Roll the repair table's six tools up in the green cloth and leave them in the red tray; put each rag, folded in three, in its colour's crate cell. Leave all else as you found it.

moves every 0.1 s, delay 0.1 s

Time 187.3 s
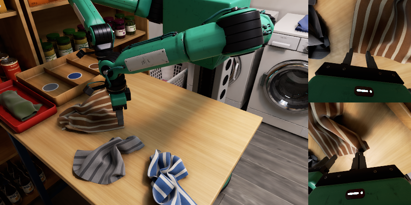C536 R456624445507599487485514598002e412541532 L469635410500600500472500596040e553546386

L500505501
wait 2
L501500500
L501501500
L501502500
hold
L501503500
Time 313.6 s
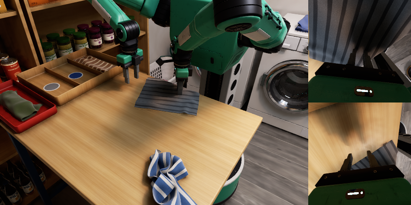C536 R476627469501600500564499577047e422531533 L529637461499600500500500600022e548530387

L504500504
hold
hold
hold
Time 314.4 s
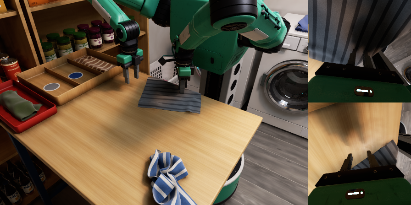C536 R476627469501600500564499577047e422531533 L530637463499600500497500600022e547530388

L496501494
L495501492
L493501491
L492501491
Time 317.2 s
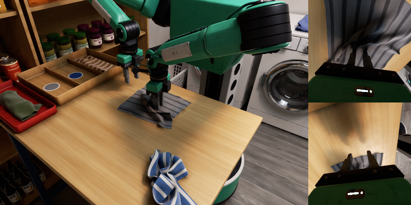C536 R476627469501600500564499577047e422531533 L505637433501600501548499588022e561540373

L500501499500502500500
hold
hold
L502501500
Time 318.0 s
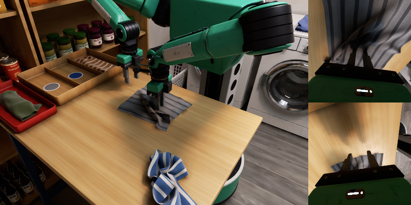C536 R476627469501600500564499577047e422531533 L506637433500600500550500587022e562540373

L515501503500497500500
L516501503
L517500503500498500500
L517501504500497500500
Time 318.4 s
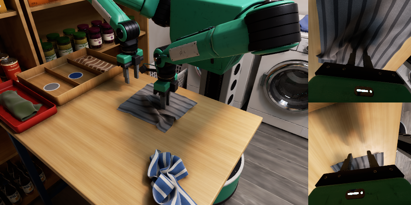C536 R476627469501600500564499577047e422531533 L512637434500600500547500588022e565539372

L516501504500497500500
L515501503500498499500
L514500503500498499500
L512501503500498500500
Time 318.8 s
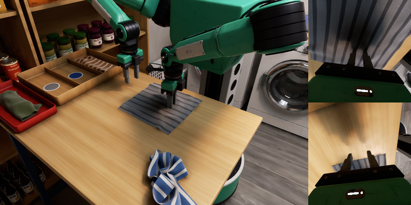C536 R476627469501600500564499577047e422531533 L518637436500600500544500590022e567538371

L510501502
L508501501500499500500
hold
hold
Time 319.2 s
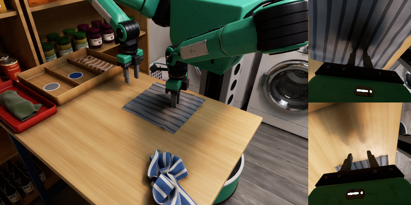C536 R476627469501600500564499577047e422531533 L522637437500600500542500591022e569538370

hold
R510501497500499500500 L505496499500502500506
R520503494500498500500 L510491498500504500513
R526504492500498501500e506494467 L513489496500506500500
R527505491500498501500e508494464 L515490495500507500506
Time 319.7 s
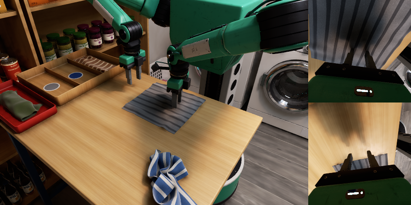C536 R480627467501600500563499578047e423531528 L524636436500600500544500590035e571537370

R526506491500498500500e508498465 L518493495500506500500
R525507491500497499500e508501467 L520496495500507499505
R522507492 L521499495499507499500
R519508494499498500500 L522501496499506500500
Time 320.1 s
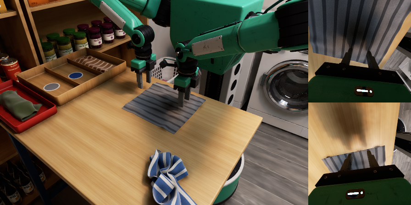C536 R491630464500600501560499580047e427529512 L531633434500600500553500585046e579535367

R512509497 L516503498500504500500
R507509500 L508505499
R503509501 L503508500
R502507501 L501508501
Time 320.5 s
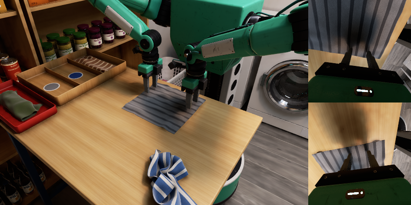C536 R497634462500600500559500581047e430531503 L538634433500600500559500581046e584536366

R501504501 L501505501
R501501501
hold
L500499501
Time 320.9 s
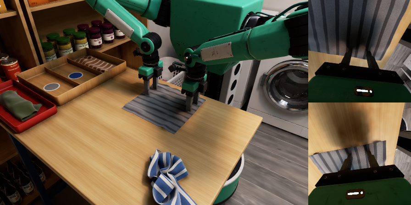C536 R497637462500600500559500581047e429532502 L538637433501600500559500581046e583538365

hold
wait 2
R501501501 L501501501500500501500
R501503501 L501503501
R500503501 L501503500
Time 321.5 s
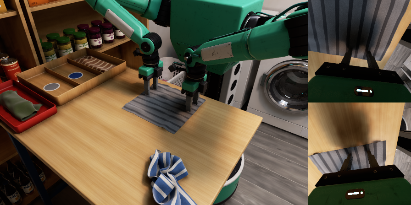C536 R497637462500600500559500581047e429533502 L538637433500600500559500581046e583538365

R500502500 L500502500
R500503500500500500497 L500503500
R500503500500500500495 L500503500500500500496
hold
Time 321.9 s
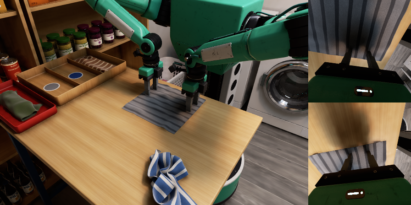C536 R497637462500600500559500581042e429533501 L538637433500600500559500581046e583539365

R499502499500500500496 L499502499500500500496
hold
R499502499500500500496 L499502499500500501496
R499502499 L499502498
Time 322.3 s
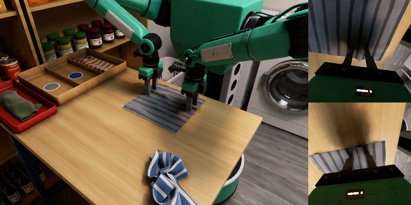C536 R497637461500600500559500581034e429533501 L538637432500600500559500581034e583539365

R499502499500500500495 L499502498500500500496
R499502499
R499502499500500500496 L499502499500500500495
R499503499
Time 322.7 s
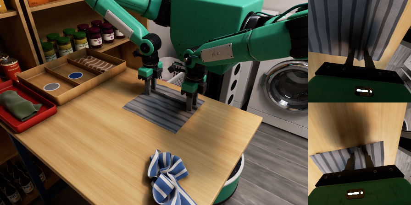C536 R496637461500600500559500581025e429533501 L537637432500600500559500581025e584539365

R499502499500500500496 L500502499500500500496
L499502499
R499502499500500500496 L499502499500500501496
L499502499
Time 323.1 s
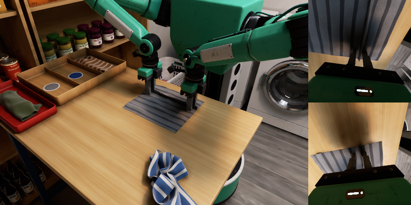C536 R496637460500600500559500581017e429533501 L537637431500600500559500581017e584539365

R499503499500500500496 L500503499500500500496
R499502499 L499502498
R499502499500500500497 L499502498500500500496
R499502498
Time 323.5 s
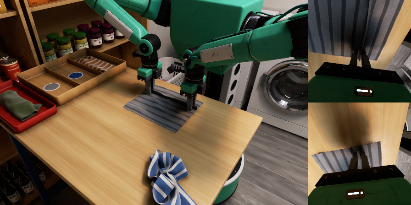C536 R496637460500600500559500581010e429533501 L537637431500600500559500581008e584539365

R499503498499500500497 L500503499500500500497
R499502499 L499502498
R499502499
L499502498
